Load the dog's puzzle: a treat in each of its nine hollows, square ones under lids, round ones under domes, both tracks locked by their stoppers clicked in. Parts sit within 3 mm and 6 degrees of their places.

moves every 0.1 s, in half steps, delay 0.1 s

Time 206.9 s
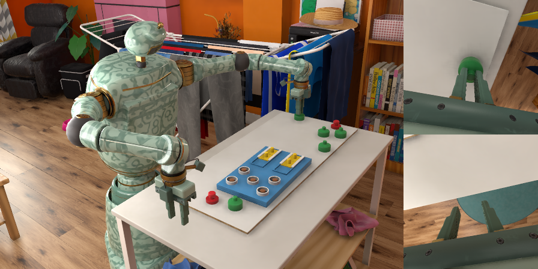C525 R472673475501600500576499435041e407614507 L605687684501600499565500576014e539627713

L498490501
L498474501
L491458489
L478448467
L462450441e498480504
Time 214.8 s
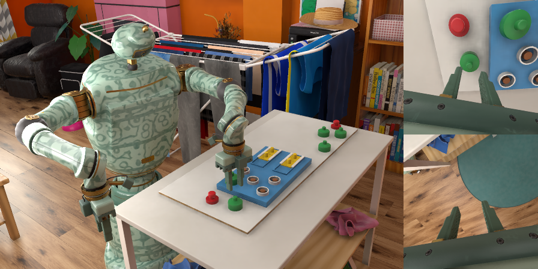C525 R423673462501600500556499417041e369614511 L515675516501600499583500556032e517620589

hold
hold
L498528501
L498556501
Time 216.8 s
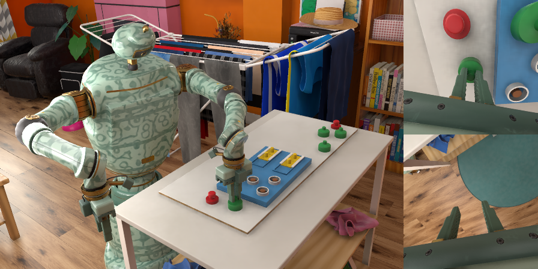C525 R423673462501600500556499417041e369614511 L515687516501600499583500556014e517627589

L498490501
L498472501
L508458505
L522450510
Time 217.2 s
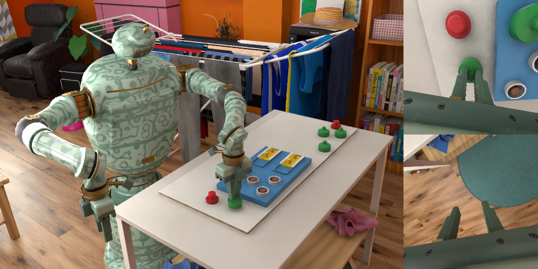C525 R423673462501600500556499417041e369614511 L515683516501600499583500556014e517626589

L539454518
L558462526
L568478531
L573492533
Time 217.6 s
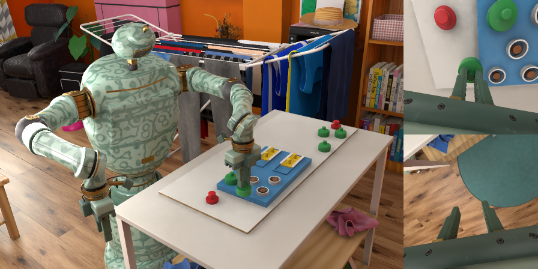C525 R423673462501600500556499417041e369614511 L524675520501600499583500556014e522621592

L567502530
L555506525
L534504517
L514502508
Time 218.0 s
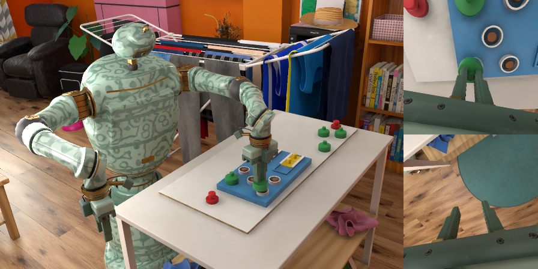C525 R423673462501600500556499417041e369614511 L537675525500600499583500556014e528622598

hold
hold
L501498502
L501502502
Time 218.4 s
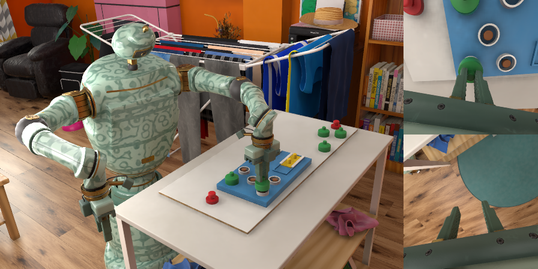C525 R423673462501600500556499417041e369614511 L538676525501600499583500556014e529622598

L500508500
L500514500
L500518500
L500518500
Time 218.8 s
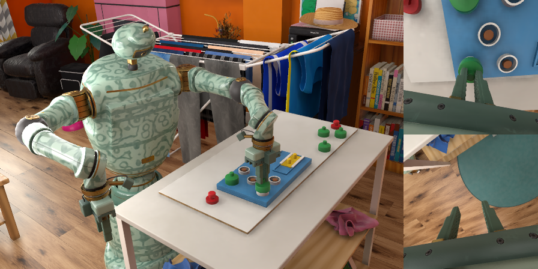C525 R423673462501600500556499417041e369614511 L538678525501600499583500556014e529623598

L498516501
L498510501
hold
hold
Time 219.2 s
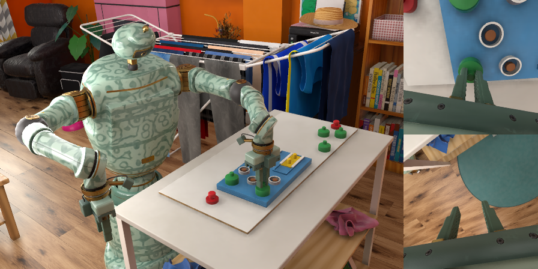C525 R423673462501600500556499417041e369614511 L538681525501600499583500556014e529625598

hold
L498498501500500500518
hold
hold
hold
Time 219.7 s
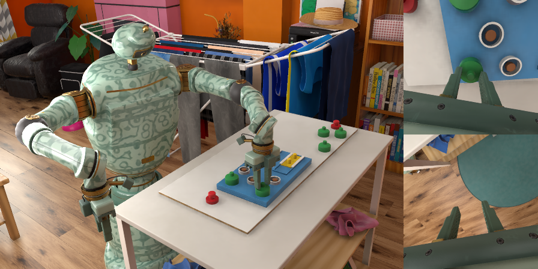C525 R423673462501600500556499417041e369614511 L538681525501600499583500556032e529625598

L501486502e499486498
L501464502
L512456516
L534472540
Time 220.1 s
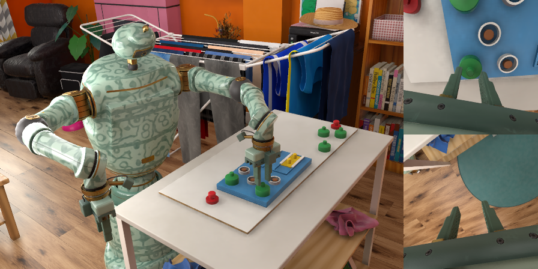C525 R423673462501600500556499417041e369614511 L538676525501600499583500556032e529622598

L557488564
L570494577
L572494580
L572494580
